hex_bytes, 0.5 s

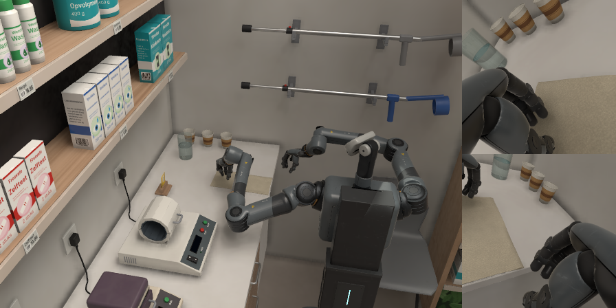R 285 1216 1791, -27 96 -6, -51 -9 86, 27, tips 17 25 123, 25 68 124, 6 69 125, -13 40 67. L -21 1277 1815, -1 100 2, 44 2 -90, 23, tips 17 -27 124, 25 -66 124, 6 -66 124, -13 -40 67. Camera 2238, 0 54 84, 100 0 0

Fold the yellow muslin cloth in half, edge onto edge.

BDF83EB2880C829768B6980080080080080080080080080080080080061D72680E8027DF719BD2800800800800800800800800800800800800
